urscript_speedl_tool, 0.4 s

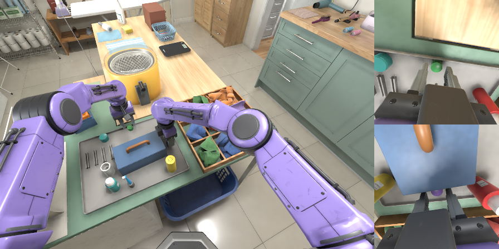R -83 655 420, 0 100 0, -47 0 88, 40. L -290 655 516, 0 100 0, 92 0 39, 38. Base. Head 0 52. Camera 702, 0 79 62, 100 0 0

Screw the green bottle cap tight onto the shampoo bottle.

speedl(in_tool([0.000, 0.000, 0.026, 0.00, 0.00, 0.00]), a=5) # right
rq_move(148) # right
speedl(in_tool([0.000, 0.002, 0.025, 0.00, 0.00, 0.00]), a=5) # left
rq_move(153) # left
set_base([0.000, 0.000, 0.000])
set_head([0.00, 0.00])
